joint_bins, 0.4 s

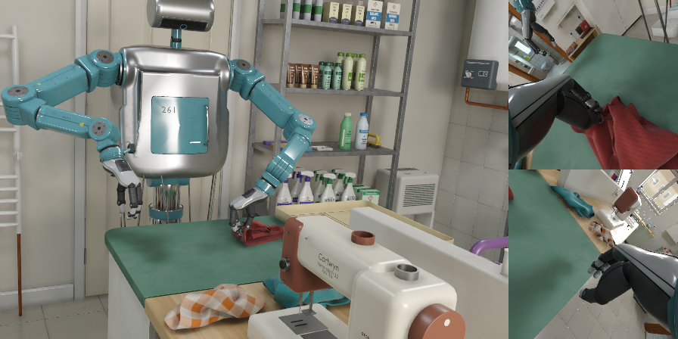R joints 51 61 -69 113 41 -53 43, 465 -251 982, 0 0 -100, 96 29 0, 36, tips 15 22 124, 21 72 126, 4 72 126. L joints 56 33 -80 79 95 -50 -61, 436 96 888, 0 -1 -100, 3 100 -1, 0, tips 14 -33 124, 21 -47 124, 4 -50 125. Torso joints 428. Base. Camera 1821 -576 1417, -87 44 -21, 44 90 7

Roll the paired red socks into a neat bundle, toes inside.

128 128 128 128 128 128 128 94 128 128 128 128 128 128 128 128 128 122 144 140 143 142 130 123 0 128 127 128 128 129 127 128 129 127 128 128 128 128
